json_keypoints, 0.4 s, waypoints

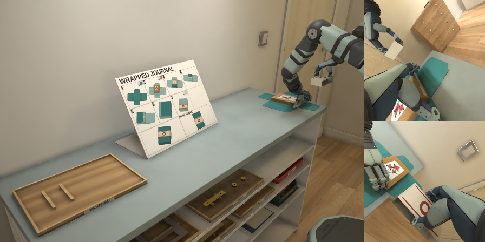R 451 -190 977, 0 0 -100, 100 0 0, 44, tips 12 10 104, 17 71 105, 3 62 105, -10 65 102. L 457 -20 866, -2 -14 -99, 6 99 -14, 81, tips 12 30 90, 18 -107 93, 4 -105 95, -11 -108 90. Base. Camera -174 1372 1397, 68 -61 -40, -67 -75 0
{"right": {"points": [451.3, -190.1, 1097.0, 419.4, -189.8, 977.0, 483.6, -189.6, 977.1], "thumb": [12.4, 9.7, 104.1], "index": [17.3, 71.0, 105.1], "middle": [3.0, 61.9, 104.8], "ring": [-10.4, 65.2, 102.1]}, "left": {"points": [458.4, -2.7, 985.2, 459.4, 29.8, 859.2, 453.6, -69.6, 873.7], "thumb": [11.9, 30.1, 89.8], "index": [18.1, -107.0, 92.6], "middle": [4.3, -105.1, 95.1], "ring": [-10.7, -107.7, 90.4]}, "base": [0.0, 0.0, 0.000]}

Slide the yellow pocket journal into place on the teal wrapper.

{"right": {"points": [451.2, -189.8, 1097.2, 426.9, -189.6, 977.2, 476.0, -189.4, 977.3], "thumb": [12.4, 15.7, 104.0], "index": [17.3, 69.2, 105.2], "middle": [3.4, 59.1, 104.8], "ring": [-10.3, 64.6, 102.0]}, "left": {"points": [434.2, -12.1, 983.3, 436.3, 20.3, 857.3, 429.5, -79.0, 871.8], "thumb": [13.5, 29.0, 90.8], "index": [17.5, -107.6, 92.1], "middle": [3.9, -106.8, 93.7], "ring": [-10.6, -107.8, 90.4]}, "base": [-0.1, -0.2, 0.000]}
